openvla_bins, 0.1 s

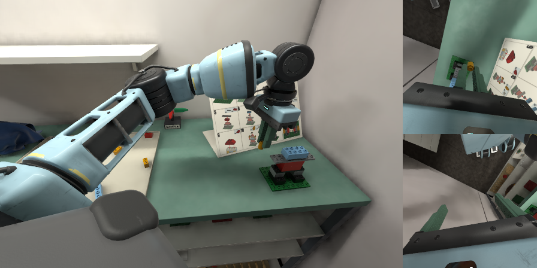R 314 198 -121, 0 82 57, -71 -40 58, 110. L 179 21 436, -2 82 57, -25 -55 79, 15. Base. Head 45 35. Camera 419, 0 -82 -57

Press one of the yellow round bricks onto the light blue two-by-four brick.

128 128 128 128 128 128 255 144 126 123 127 134 132 0 128 128 128 128 128
